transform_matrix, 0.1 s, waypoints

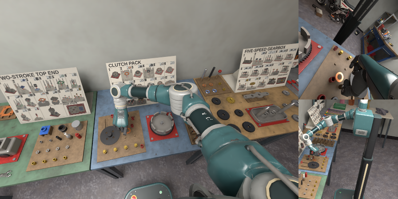R 449 56 858, -1 4 -100, -99 14 2, 24, tips 16 20 107, 16 74 108, 6 43 74, -10 40 66, -21 39 60. Base. Head -11 53. Camera 128 -16 1525, 59 -11 -80, -19 -98 0
matrix: -0.138 -0.990 -0.014 0.449 -0.990 0.137 0.044 0.056 -0.042 0.020 -0.999 0.858; gripper: 0.024; thumb: 0.016 0.020 0.107; index: 0.016 0.074 0.108; middle: 0.006 0.043 0.074; ring: -0.010 0.040 0.066; little: -0.021 0.039 0.060
base: 0.000 0.000 0.000
head: -0.192 0.924

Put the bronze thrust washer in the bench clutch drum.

matrix: -0.086 -0.996 -0.016 0.449 -0.995 0.085 0.052 0.057 -0.051 0.021 -0.999 0.854; gripper: 0.023; index: 0.017 0.074 0.108; middle: 0.006 0.043 0.073
head: -0.204 0.916
